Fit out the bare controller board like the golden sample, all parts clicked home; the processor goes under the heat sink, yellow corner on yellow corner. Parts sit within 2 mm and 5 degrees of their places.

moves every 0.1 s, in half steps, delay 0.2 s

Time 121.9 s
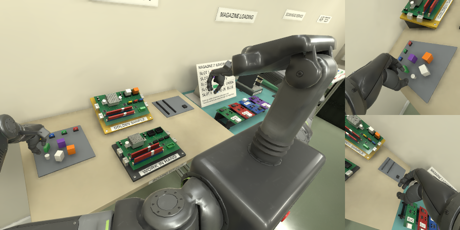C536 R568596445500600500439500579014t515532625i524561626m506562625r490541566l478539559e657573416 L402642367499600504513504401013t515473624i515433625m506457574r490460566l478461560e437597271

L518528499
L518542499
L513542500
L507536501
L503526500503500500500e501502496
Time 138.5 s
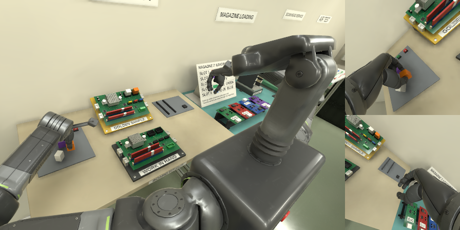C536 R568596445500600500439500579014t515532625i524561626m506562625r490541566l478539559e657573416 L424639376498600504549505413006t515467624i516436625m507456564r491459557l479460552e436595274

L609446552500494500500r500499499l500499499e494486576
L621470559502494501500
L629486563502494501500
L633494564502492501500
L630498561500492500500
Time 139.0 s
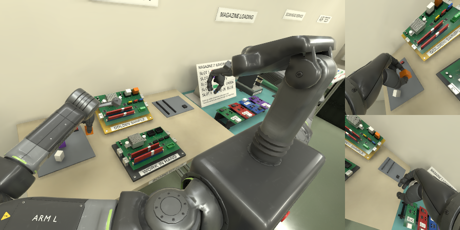C536 R568596446500600500439500579014t515532625i524561626m506562625r490541566l478539559e657573416 L447625387497600505552506415007t515467624i516436625m507455563r490458556l478459551e435593292

L630498561500492500500e537500631
L630498561502492501500e550494633
L630498561502492501500e561496629
L625502557502494501500e570500621
L618504554502494501500e576502608
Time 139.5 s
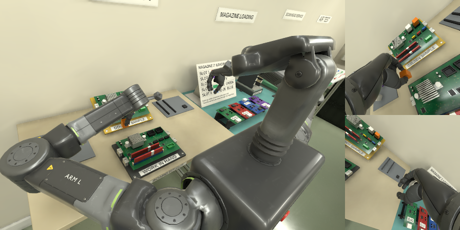C536 R568596446500600500439500579014t515532625i524561626m506562625r490541566l478539559e657573416 L479625403496600506558507419007t515467624i516436625m507455563r490458556l478459551e445594324

L605512547e575504592
L592518542502496501500e570508575
L568530530e556514552
L551536522e543518536
L529538512501500498500
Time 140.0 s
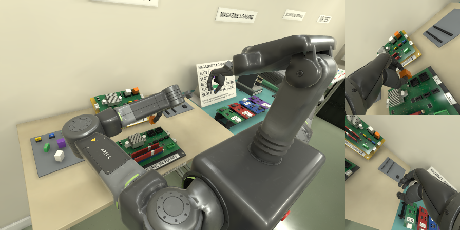C536 R568596446500600500439500579014t515532625i524561626m506562625r490541566l478539559e656573416 L505628416495600506562508422007t515467624i516436625m507455563r490458556l478459551e462595345

L513536503
L501526498
L500516497
L500506497
hold
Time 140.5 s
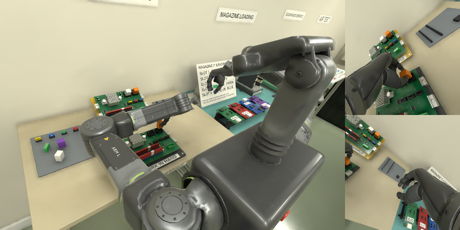C536 R568596446500600500439500579014t515532625i524561626m506562625r490541566l478539559e656573416 L510637418495600506562508422007t515467624i516436625m507455563r490458556l478459551e465599347

L500498497t503489496i501511496r500499500
hold
hold
hold
L500498497t500488497
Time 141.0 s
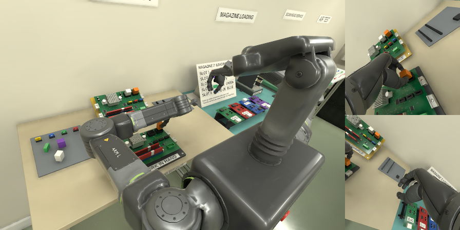C536 R568596446500600500439500579014t515532625i524561626m506562625r490541566l478539559e656573416 L510637418495600506562508422007t517467624i516436625m507455563r490457556l478459551e465600347

hold
hold
L499498494
hold
hold
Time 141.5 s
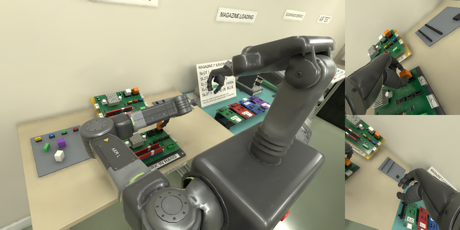C536 R568596446500600500439500579014t515532625i524561626m506562625r490541566l478539559e656573416 L510638418495600506562508422007t516467624i516436625m507455563r490457556l478459551e465600347

hold
L497500498500504500500
L497502498498508499500
L497504498
L497506498
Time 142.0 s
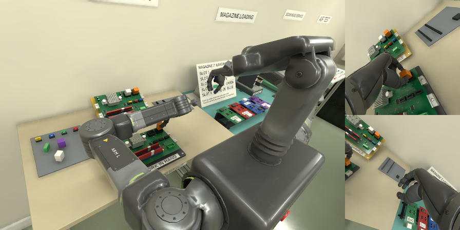C536 R568596446500600500439500579014t515532625i524561626m506562625r490541566l478539559e656573416 L510638418496600506560508420007t516467624i516436625m507455563r490457556l478459551e464600346

L500506497
L500506497
L500508497
L500508497
hold
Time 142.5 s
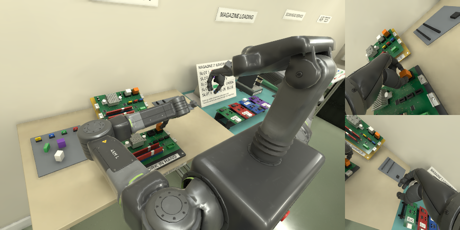C536 R568596446500600500439500579014t515532625i524561626m506562625r490541566l478539559e656573416 L510639418496600506559507420007t516467624i516436625m507455563r490457556l478459551e464601346

hold
Lt500482494i502517495
L498506499t501479492i503520493
L498508499
L500510497t502479492i504521493
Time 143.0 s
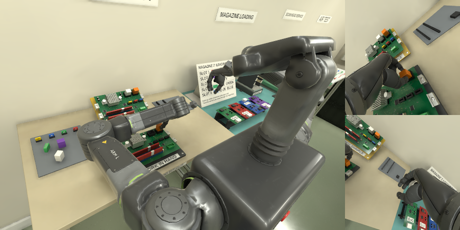C536 R568596446500600500439500579014t515532625i524561626m506562625r490541566l478539559e656573416 L510640418496600506559507420006t516467624i515436625m507455563r490457556l478459551e464601346

L500514497
L498516499
L498520499
L498522496
L498524496
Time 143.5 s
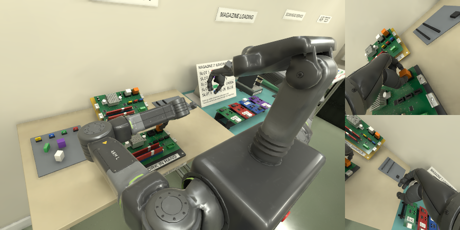C536 R568596445500600500439500579014t515532625i524561626m506562625r490541566l478539559e656573416 L510641418496600507559508420005t516466624i517436625m507455563r490457556l478459551e464602346

L497526498
hold
hold
L498512499
L498504499
L498498499
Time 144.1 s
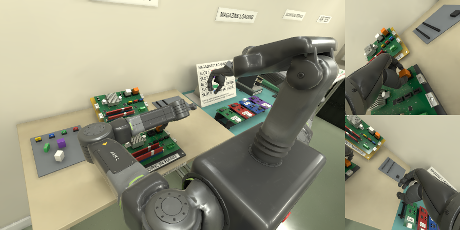C536 R568596445500600500439500579014t515532625i524561626m506562625r490541566l478539559e656573416 L510642418496600507559508420005t515466624i517436625m507455563r490457556l478459551e464603345

L498492499
L498492499
L498492499
hold
hold
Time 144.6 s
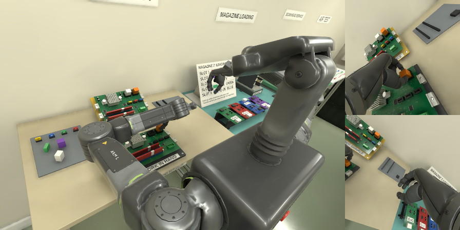C536 R568596446500600500439500579014t515532625i524561626m506562625r490541566l478539559e656573416 L510641418496600506559507420006t516467624i517437625m507455563r490457556l478459551e464602346

L500496497t501489497i501511497
L500498497t500499500i500499500e500490503
Lt500501500e500490503
Lt500501500i500498500
Lt500502500i500498500
Lt500502500i500498500
Lt500503500i500497500
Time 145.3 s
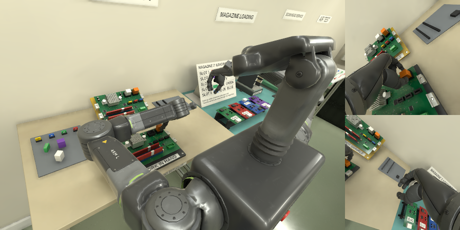C536 R568596446500600500439500579014t515532625i524561626m506562625r490541566l478539559e656573416 L510641418496600506559507420010t516470624i517433626m507455563r490457556l478459551e464601346

Lt500505500i500499500m500501502r500501502l500501501
Li499499500m500501506r500500504l500501503
L498486496t500504500i499499500m500502507r500501504l501502507
L497462495i499499500m500501507r500502506
L478446486500496500500i499499500m499500506r500502505l500500503
L451448469500490500500r500501504l500500502
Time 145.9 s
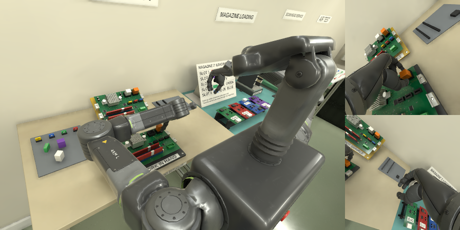C536 R568596446500600500439500579014t515532625i524561626m506562625r490541566l478539559e656573416 L510640418496600506559507420016t515475624i516431626m507457569r490458560l479461555e464600346

L419460451500482500500l500500502
L397474437498476499500r500500502e441488439
L385486430498468499500e440490430
L380492429498464499500
L380496429500462500500e446484420
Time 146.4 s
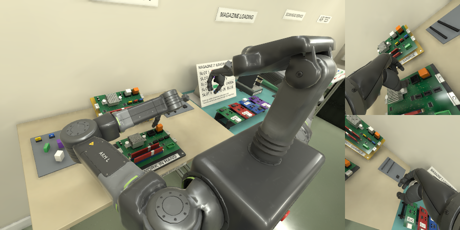C536 R568596446500600500439500579014t515532625i524561626m506562625r490541566l478539559e656573416 L493630408496600505569507428017t515476624i515430626m506457574r490460565l478461559e452596334

L380498429499460502500e450474418
L380498426497456500500e456478417
L380498426498456499500e461472416
L377498427498456499500e465472414
L376498428500458500500e474478419
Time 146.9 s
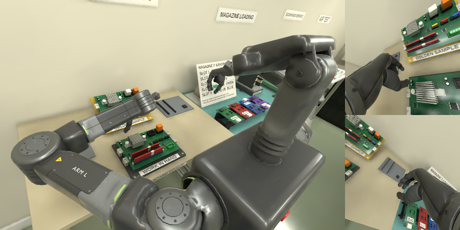C536 R568596446500600500439500579014t515532625i524561626m506562625r490541566l478539559e657573416 L464630391495600503589506455017t515476624i515430626m506457574r490460566l478461559e440592313

L380500429499460502500e481492424
L385500430500462500500e486496428
L393504436500468500500e489498430
L403510442500474500500
L420518453499480502500
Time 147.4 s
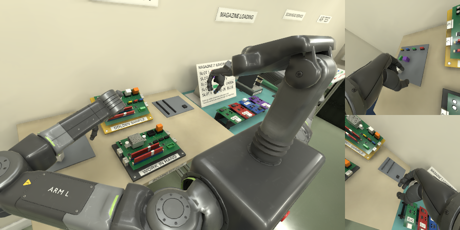C536 R568596446500600500439500579014t515532625i524561626m506562625r490541566l478539559e657574416 L435630374495600501599505488017t515476624i515430626m506457574r490460566l478461559e435589294

L435526459499484502500
L454530471500490500500
L471534482500494500500
L486528492
L495516496
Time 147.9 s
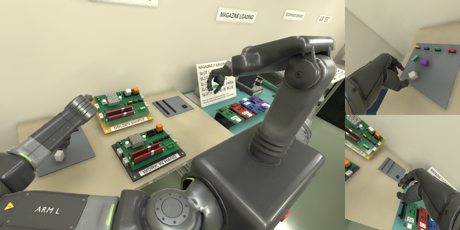C536 R568596446500600500439500579014t515532625i524561626m506562625r490541566l478539559e657573416 L418636364495600500600505502017t515476624i515430626m506457574r490460566l478461559e435591285

L500502497
hold
hold
hold
hold
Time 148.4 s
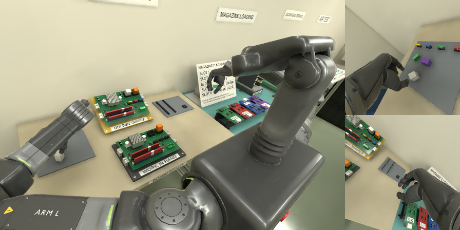C536 R568596446500600500439500579014t515532625i524561626m506562625r490541566l478539559e657573416 L417639363495600500600505503017t515476624i515430626m506457574r490460566l478461559e435592285

L502498501
hold
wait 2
L498512509
L498524516500502500500
L499534517
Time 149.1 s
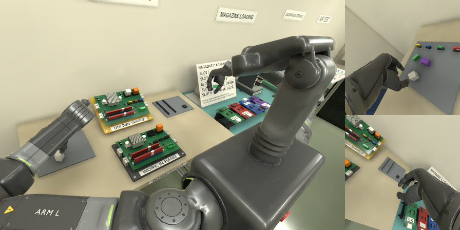C536 R568596445500600500439500579014t515532625i524561626m506562625r490541566l478539559e657573416 L417639364495600500600505503017t515476624i515430626m506457574r490460566l478461559e435592286

L497534510500502500500
L499530504
L500524500e500502500
L501510498
hold
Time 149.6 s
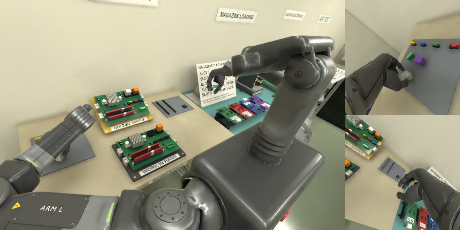C536 R568596446500600500439500579014t515532625i524561626m506562625r490541566l478539559e657574416 L417648366495600499600505501017t515476624i515430626m506457574r490460566l478461559e435595288

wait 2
Lt500495500i500506500
hold
Lt500495500i500506500
Lt500496500i500506500
Lt499496500i500506500
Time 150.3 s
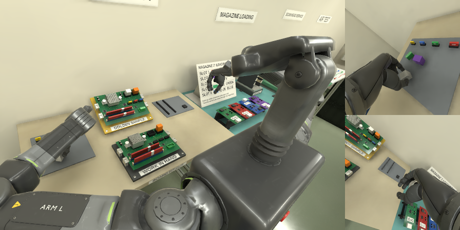C536 R568596446500600500439500579014t515532625i524561626m506562625r490541566l478539559e657574416 L417648366495600500600505501011t515472624i516435626m506457574r490460566l478461559e435595288

Lt499500500i500503500
Lt500495498i501506498r500500499
L500500497t501490497i501510496m500500497r500500497l500500498
Lt502485496i502512496l501500497
Lr500500497
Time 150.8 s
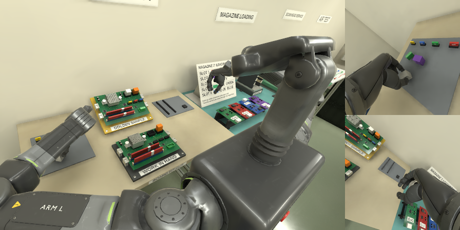C536 R568596446500600500439500579014t515532625i524561626m506562625r490541566l478539559e657574416 L417648366495600499600505501008t515471624i516439626m506457574r490460565l478461559e435595288

Li502512496m500500497r500500497l501499497
Lm500500497r500500497
Lm500500497r500500497l500500498
Lm500500497r500500497l500500498
hold
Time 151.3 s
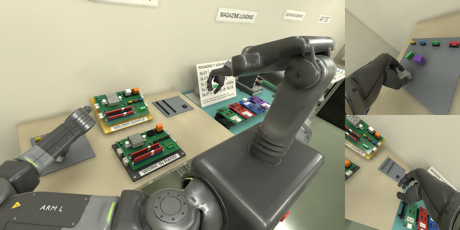C536 R568596446500600500439500579014t515532625i524561626m506562625r490541566l478539559e657574416 L417648366495600499600505501007t515470624i516439625m506456569r490460561l479460555e435595288

L500496500m500500497r500499498l500499498
L500478500
L501456498m500500497r499499498l500499498
L506430499500504500500
L516418505500508500500
L547412524500516500500m500499499r500498499
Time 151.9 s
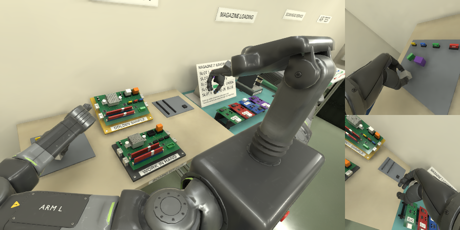C536 R568596446500600500439500579014t515532625i524561626m506562625r490541566l478539559e657574416 L417643366495600499600505501007t515470624i516439625m506456564r490459557l478459552e435593288

L579424542500522500500e500470538
L605446557500530500500e504476554
L619468562500536500500e508486565
L628486567498542499500e512498573
L626494566500544500500e516500574
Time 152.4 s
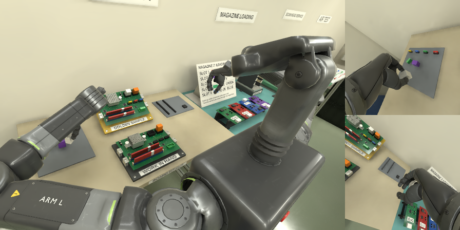C536 R568596446500600500439500579014t515532625i524561626m506562625r490541566l478539559e657573416 L433626375495600501599505484008t515470624i516439625m506455563r490457556l478459551e436587297

L625498565501546498500e520500574
L627500564501546498500e525500578
L627500564500546500500e531502583
L626498566500544500500e537500585
L622500565501540498500e543500582
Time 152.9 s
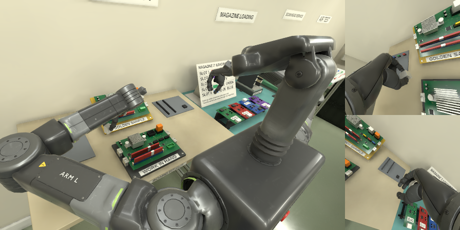C536 R568596446500600500439500579014t515532625i524561626m506562625r490541566l478539559e657574416 L464625392495600502586505449008t515470624i516439625m506455563r490457556l478459551e441587317

L614504559501534498500e548502581
L600510551501526498500e547506570
L588520543501522498500e546512561
L568528536501516498500
L550536524
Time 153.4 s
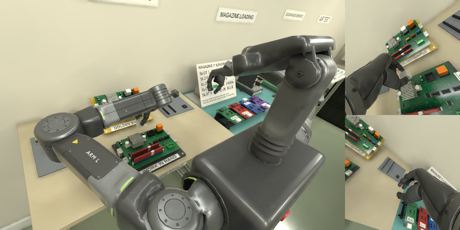C536 R568596446500600500439500579014t515532625i524561626m506562625r490541566l478539559e657573416 L492627407496600503567505426008t515470624i516439625m506455563r490457556l478459551e452587335

L527538511500504500500
L510536503
L501526498
L500514497503500500500
L500506497
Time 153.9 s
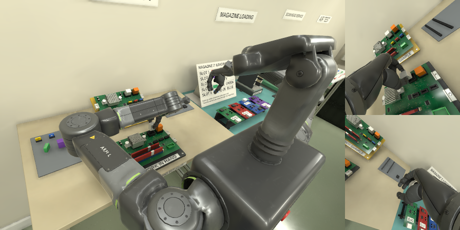C536 R568596446500600500439500579014t515532625i524561626m506562625r490541566l478539559e656573416 L501636412497600503562504422008t515470624i516439625m506455563r490457556l478459551e456593340

hold
hold
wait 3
L498498496
hold
hold
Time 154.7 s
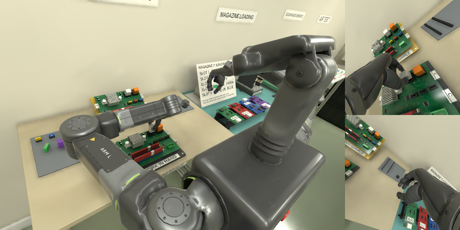C536 R568596446500600500439500579014t515532625i524561626m506562625r490541566l478539559e657573416 L501637412497600504562505422008t515470624i516439625m506455563r490457556l478459551e456593340

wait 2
L501502496
L501504496
L500506497
L498506499500498500500
L500508497
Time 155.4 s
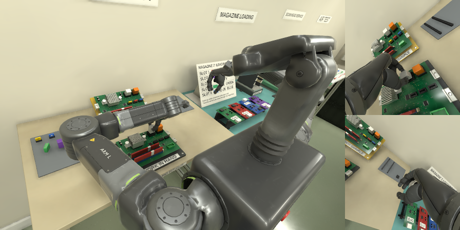C536 R568596446500600500439500579014t515532625i524561626m506562625r490541566l478539559e657573416 L501638412497600504562505422008t515470624i516439625m506455563r490457556l478459551e456594340

L500508497
L500508497
hold
hold
hold
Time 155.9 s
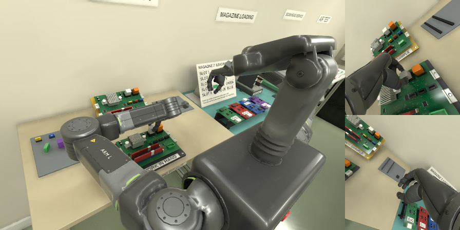C536 R568596446500600500439500579014t515532625i524561626m506562625r490541566l478539559e657573416 L501639412496600504563505422008t515470624i516439625m506455563r490457556l478459551e456595340

Lt503480493i503517494
L498504496t503477491i503520492
L498508496t504476491i504521492
L498512496t503477492i504522492l500499500
L500514497
L500516497
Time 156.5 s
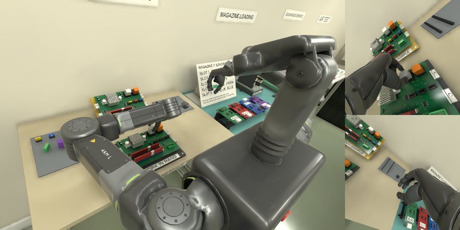C536 R568596446500600500439500579014t515532625i524561626m506562625r490541566l478539559e657573416 L501640412496600504563506422006t516468624i517439626m506455563r490457556l478459551e456595339

L500520497
L498522496
L498526496e500506500
L498526496
Lt502479492i503524490
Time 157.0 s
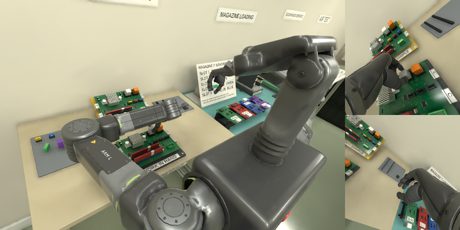C536 R568596445500600500439500579014t515532625i524561626m506562625r490541566l478539559e657573416 L501641412496600505563506422006t515468624i516438626m506455563r490457556l478458551e456596339

L498520499
L498512499
L497504498
L497498498
L498492496
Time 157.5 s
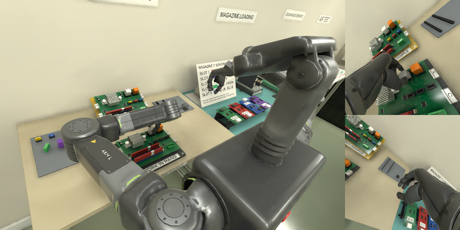C536 R568596445500600500439500579014t515532625i524561626m506562625r490541566l478539559e657573416 L501641412496600504563506422007t515469623i516439625m506455563r490457556l478458551e456595340

L500492497
L500492497
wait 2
L500494497t501488497i502512496
L500496497t499500500i500501500
Lt500501500i500499500
Lt500501500i500498500
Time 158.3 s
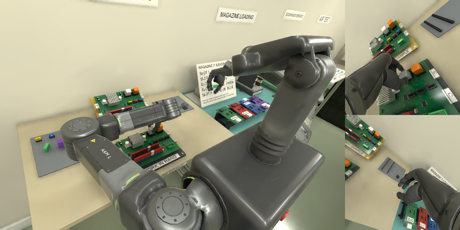C536 R568596446500600500439500579014t515532625i524561626m506562625r490541566l478539559e656573416 L501641412496600504563505422008t515470624i516439626m506455563r490457556l478458551e456595340

Lt500501499
Lt500502500i499498500
Lt500505500i499494500m500500503r500501504l501502502
Li499495500m500500505l500501503
Lt500502500m500503506r500502507l501502506
Lm500501506l500501504
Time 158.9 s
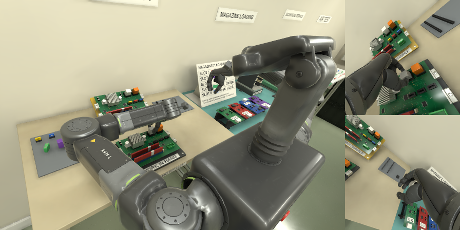C536 R568596446500600500439500579014t515532625i524561626m506562625r490541566l478539559e656573416 L501641412497600504563505422015t515474624i515433626m506455564r490458558l478459552e456595340

L498494496m500499504r500500503
L495476496m500499504r500500502l500500502
L487454497r500500502
L460448496m500500502
L427454493m500500502r500500502l500500501e462470458
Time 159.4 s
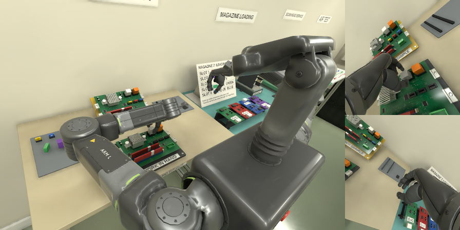C536 R568596446500600500439500579014t515532625i524561626m506562625r490541566l478539559e656573416 L500638412496600504563505422017t515475624i515431626m506456572r490459564l478460557e456593339

L395470491r500501501e451478439
L377480492e450484431
L365492491500502500500l501500501e452496425
L365494491e458498424
L363496490l501501501e466500430
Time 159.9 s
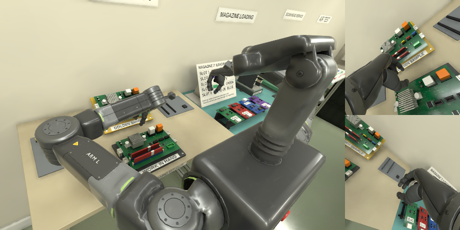C536 R568596446500600500439500579014t515532625i524561626m506562625r490541566l478539559e656573416 L478630410497600503563505422017t515475624i515431626m506457574r490460566l478460559e445589325

L365498491e472500435
L362500491500500500500e479500446
L362500491e485502455
L368502490500502500500e488502463
L376506489e491502473
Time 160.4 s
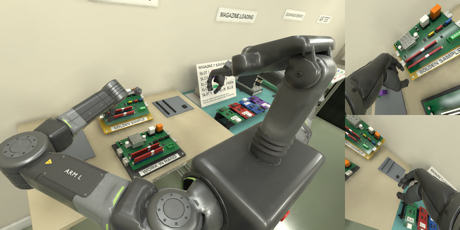C536 R568596446500600500439500579014t515532625i524561626m506562625r490541566l478539559e657573416 L445630409497600503562504422017t515475624i515431626m506457574r490460566l479461560e439588310

L388512491e495504483
L407522493
L427532493
L444540494502500501500
L465540496
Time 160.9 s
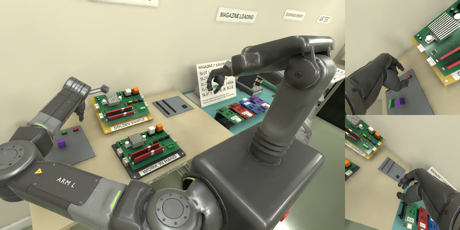C536 R568596446500600500439500579014t515532625i524561626m506562625r490541566l478539559e657573416 L417634407497600503561504421017t515475624i515431626m506457574r490460566l479461560e438590307

L482536496
L494522498
hold
hold
hold
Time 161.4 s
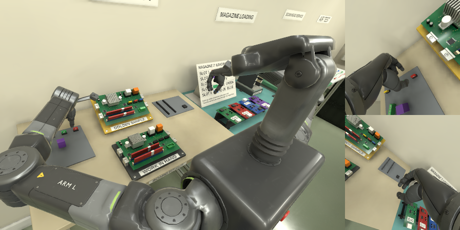C536 R568596446500600500439500579014t515532625i524561626m506562625r490541566l478539559e657573416 L411642407497600503561505421017t515475624i515431626m506457574r490460566l479461560e438594307

hold
L501498498
hold
L503498500
hold
L501498498
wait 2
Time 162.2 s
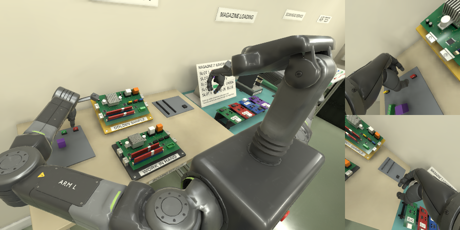C536 R568596446500600500439500579014t515532625i524561626m506562625r490541566l478539559e657573416 L411642407497600503561505421017t515475624i515431626m506457574r490460566l479461560e438594307

L506510502500498500500
L512524507
L514534508501498498500
L509532505
L504526501502498501500
L503520500
L500512497
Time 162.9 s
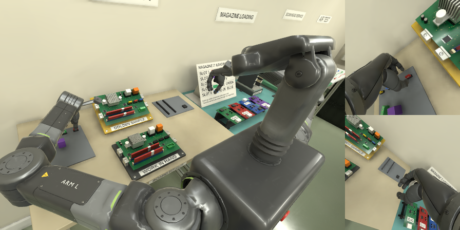C536 R568596446500600500439500579014t515532625i524561626m506562625r490541566l478539559e657573416 L413649409497600504562505422017t515475624i515431626m506457574r490460566l479461560e439597309

hold
L500498497
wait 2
Lt500496501i500507500
hold
Lt500496500i500507499
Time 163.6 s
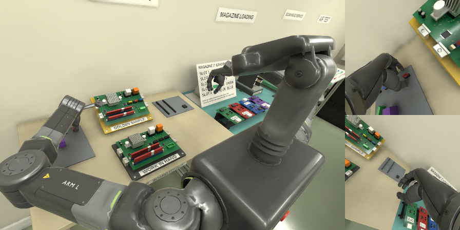C536 R568596446500600500439500579014t515532625i524561626m506562625r490541566l478539559e657573416 L413651409497600504562505422016t515475624i515432626m506457574r490460566l479461560e439598309

Lt500495500i501507500
Lt500495500i501506500
Li501505500
Lt500495500i501507500
Lt500495500
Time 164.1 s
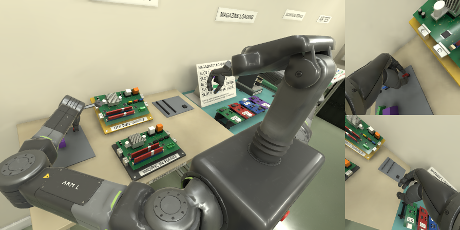C536 R568596446500600500439500579014t515532625i524561626m506562625r490541566l478539559e657573416 L413651409497600504562505422003t515468625i516443626m506457574r490460566l479461560e439598309

Lt500494499i501506499
Lt500494500i500504499
Lt500496498i500506498
Lt501491497i501509497m500500497r500499498l500500498
Lt501490496i502511496r500500497
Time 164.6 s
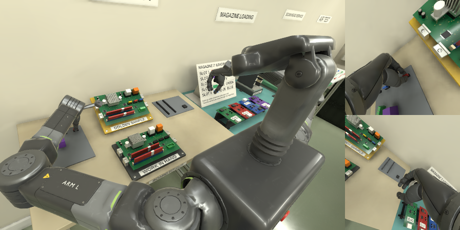C536 R568596446500600500439500579014t515532625i524561626m506562625r490541566l478539559e657573416 L413651409497600504562505422000t515464625i516447626m506457574r490460566l479461560e439598309

Lt501489496i502511496m500500497l501500497
Lt501490497m500500497r500500497
Lm500500497r500500497l501499497
hold
Lm500500497r500500497l500500498
